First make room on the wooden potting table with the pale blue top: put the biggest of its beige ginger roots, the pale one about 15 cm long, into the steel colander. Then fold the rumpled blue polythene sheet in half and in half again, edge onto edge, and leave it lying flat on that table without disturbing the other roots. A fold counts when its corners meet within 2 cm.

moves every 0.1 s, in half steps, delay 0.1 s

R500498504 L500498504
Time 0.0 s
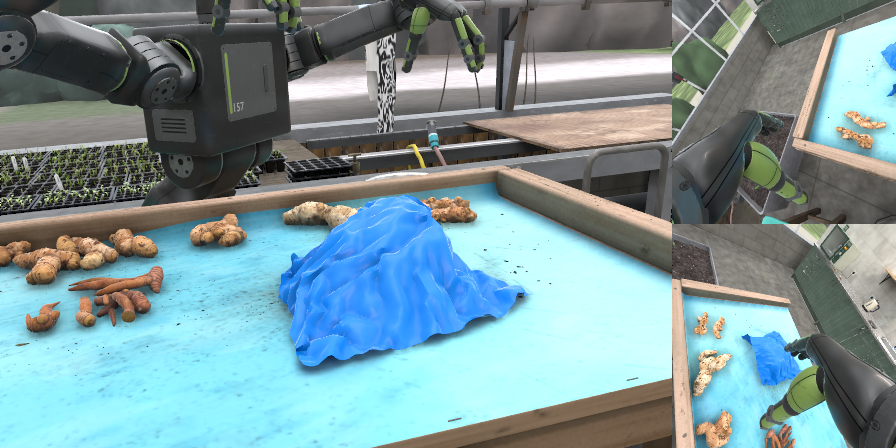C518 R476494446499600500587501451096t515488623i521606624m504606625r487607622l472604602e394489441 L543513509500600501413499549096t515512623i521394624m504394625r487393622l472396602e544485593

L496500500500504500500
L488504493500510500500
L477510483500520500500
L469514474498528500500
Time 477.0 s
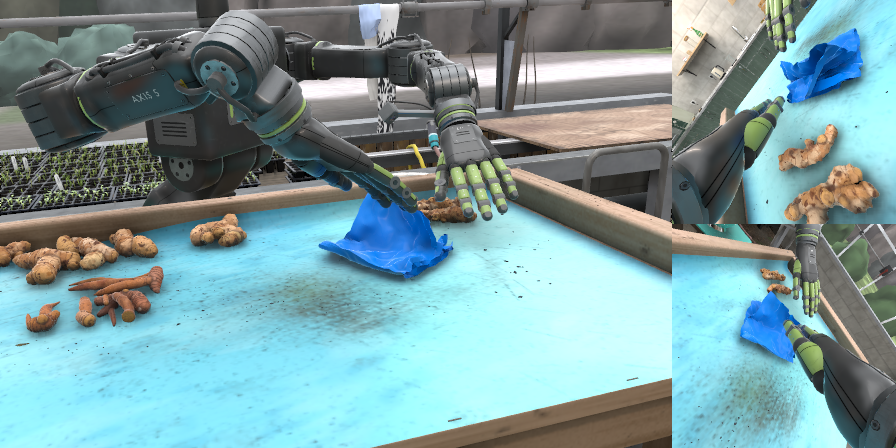C518 R497552410501600493580504560029t556604574i527641599m505654602r483643600l460623585e416516436 L545565462510598486503514599031t555396575i527355595m505347602r482355598l460377585e538514568

Rr500502497 L487492509506506498500
L475492515512514495500
L465484518517522491500
Rr500502497 L459486518517522491500
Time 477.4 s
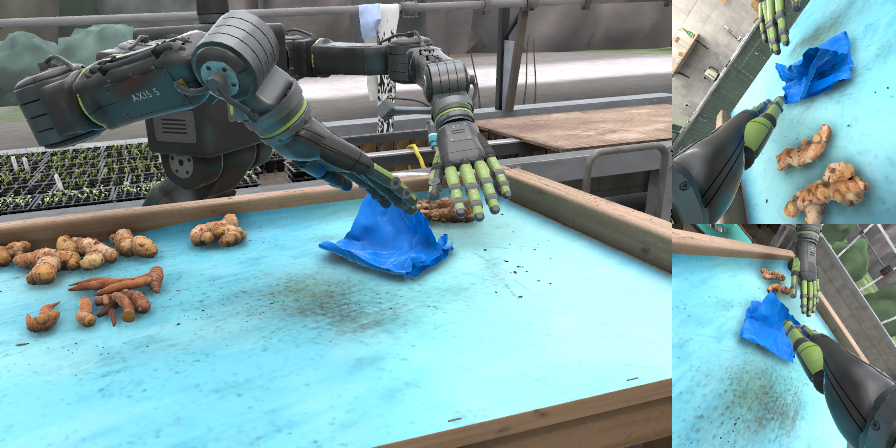C518 R497552410501600493580504560028t556604574i527641599m505654602r483642601l460623585e416515436 L542564463511599490508509599031t555396575i527355595m505347602r482355598l460377585e538512568

L463492516516520493500
L473504510512514495500
Rr499503497 L486518503
R498500500498502498500 L494528498e491528487
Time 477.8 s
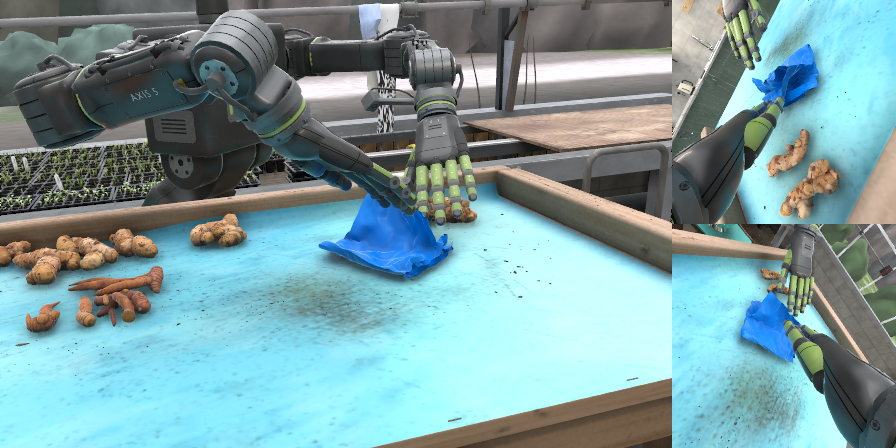C518 R497552410501600493580504560028t556604574i527641599m505654602r483641602l460623585e416514436 L535563466516599500522497597031t555396575i527355595m505347602r482355598l460377585e536509565

R496502492494504496500 L498528496500500500500e491530489
R493508484490508493500r500502497 L500520496e489526485
R491514479486512491500r500502497 L502512496e491514489
R493522484488512493500 L506504494
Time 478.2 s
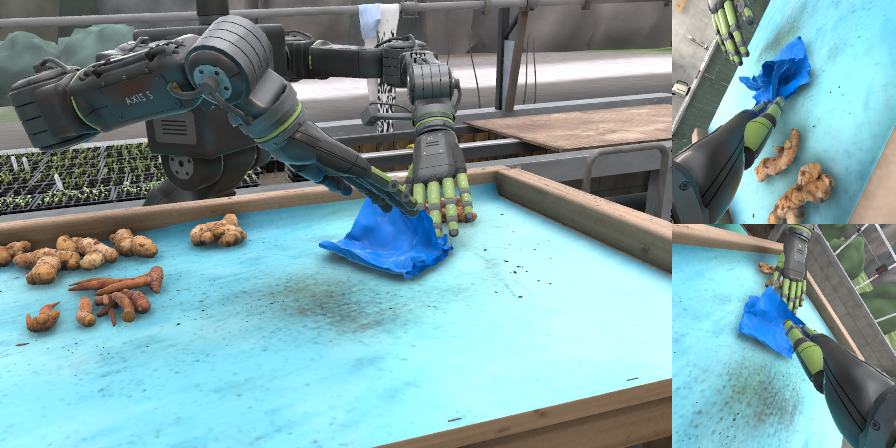C518 R497553408503599489582504557028t556604574i527641599m505654602r482643600l460623585e414515436 L534569465516599500523496597031t555396575i527355595m505347602r482355598l460377585e535515564

R498534496r500502497 L508504494
R504532504 L508500496
R506534506 L504506500
R504530506r500502497 L502504502
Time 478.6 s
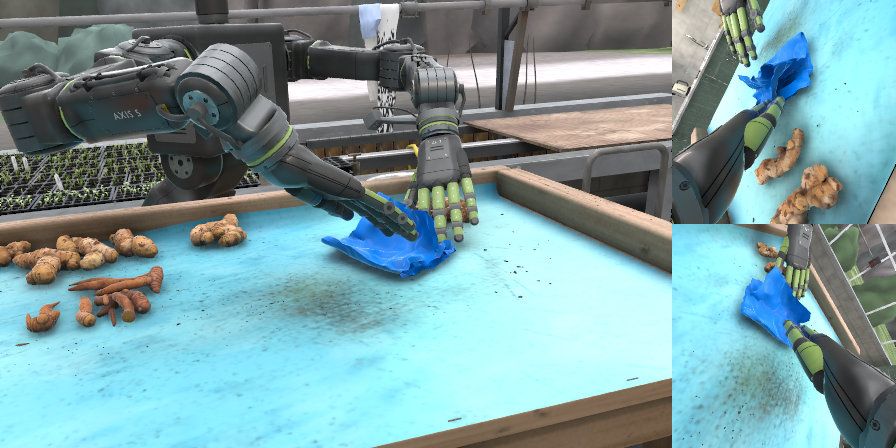C518 R496560405505599484585504552028t556604574i527641599m505654602r483642601l460623585e410517436 L536571463516599500523496597031t555396575i527355595m505346601r482355598l460377585e534516562

R502524506 Lm499502501
R502520506 Lm499502502
R502520506r500503497 Lm499503503
R502520506 L500500504
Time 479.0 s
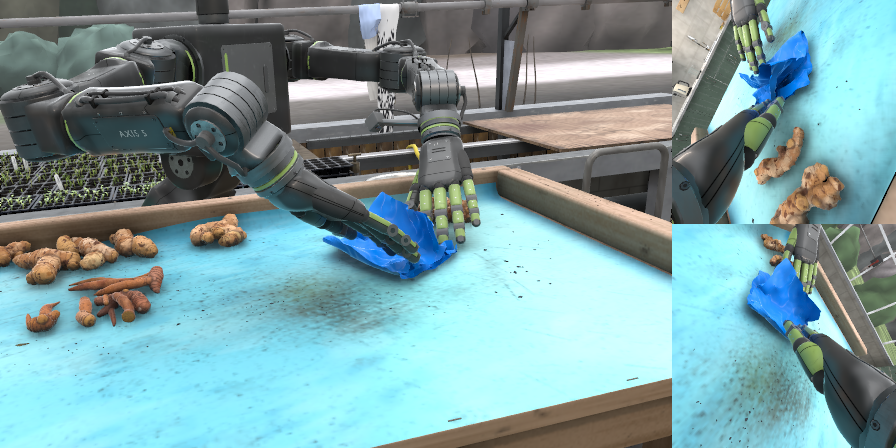C518 R497566406506599484585504552028t556604574i527641599m505654602r483641602l460623585e410519436 L536571463516599499523497597031t555396575i527355595m504345600r482355598l460377585e533516562

R502516506
R500510506r500502497
R500504504r499502497 Lm500503504
Lm500504504
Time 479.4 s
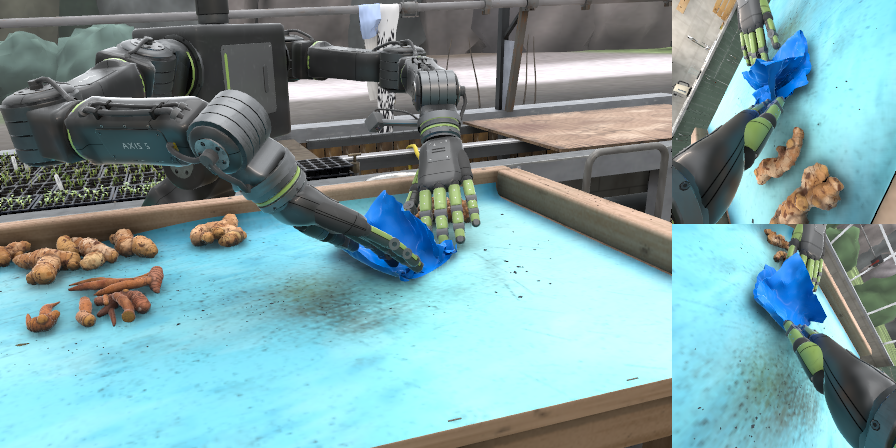C518 R497570407506599485585503552029t556604574i526641599m504655601r483644599l460623585e410520436 L536571463516599499523497597031t555396575i527355595m504345600r482355598l460377585e533516562

Rr500502497 Lm500504505
Lm500504505
Lm500504505
Rr500502497
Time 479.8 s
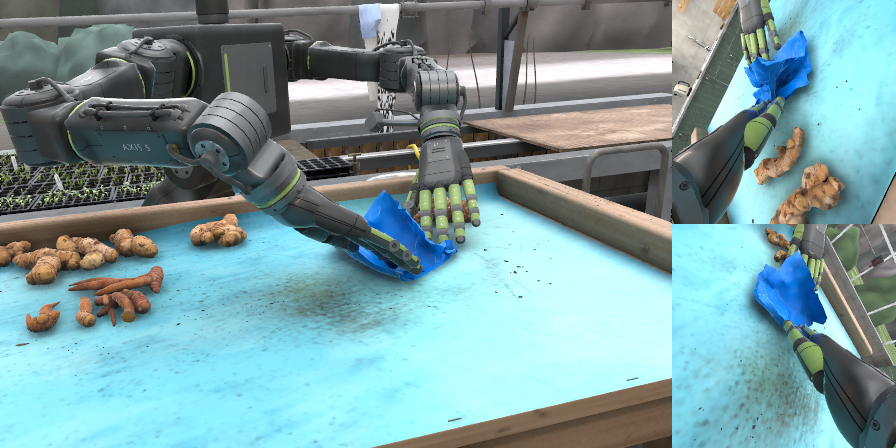C518 R497570407506599484585503552029t556604574i526641599m504654601r483642601l460623585e410520436 L536571463516599499523497597031t555396575i527355595m504346601r482355598l460377585e534516562

Lm500505505
hold
Rr499502497
R500498502498500500500
Lm500505505
Rr500503497 Lm500505506
hold
